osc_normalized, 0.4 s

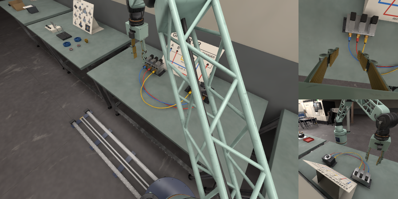R 586 822 172, 0 0 -100, 0 -100 0, 81. Base. Camera 35 257 731, 44 37 -82, 65 -76 0

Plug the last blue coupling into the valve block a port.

done
